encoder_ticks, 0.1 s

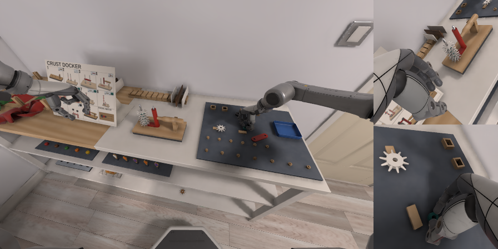R joints 66 73 -75 92 -92 52 -172, 613 -307 21, -21 -10 -97, 87 43 -23, 4, tips 17 37 122, 19 65 123, 7 48 69, -11 46 60. L joints 117 107 -126 107 -55 43 144, 511 406 204, 0 0 -100, -78 62 0, 30, tips 15 -28 135, 26 -74 136, 7 -74 135, -11 -44 71. Torso joints 633. Base. Head 0 46. Camera 135 1 533, 70 0 -72, 0 -100 0
2797,2875,1191,3091,997,2639,88,4,17,37,122,19,65,123,7,48,69,-11,46,60,3375,3265,611,3270,1425,2538,3692,30,15,-28,135,26,-74,136,7,-74,135,-11,-44,71,633,0,0,2048,2050,2568

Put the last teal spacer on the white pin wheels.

2798,2876,1193,3091,999,2641,87,0,18,42,121,20,61,122,7,48,69,-11,45,61,3375,3265,611,3270,1425,2538,3692,30,15,-28,135,26,-74,136,7,-74,135,-11,-44,71,633,0,0,2048,2050,2567
